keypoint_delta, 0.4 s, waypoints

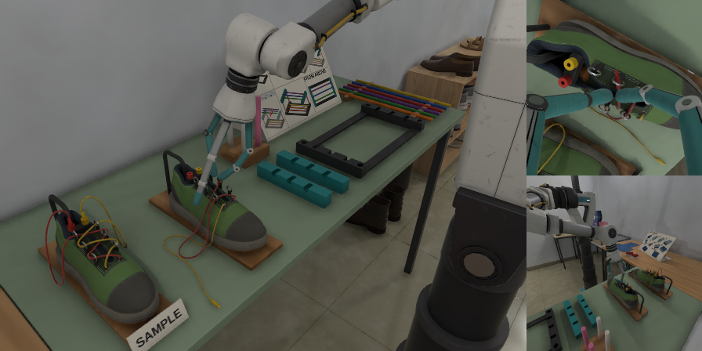R -94 480 745, -26 96 0, 68 19 -71, 74, tips 0 -9 200, 7 4 200, -98 57 192. Camera 1419, 0 54 84, 100 -1 0

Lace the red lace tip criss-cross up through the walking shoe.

R497509488506497509501502518t500500500i501500500m500500500
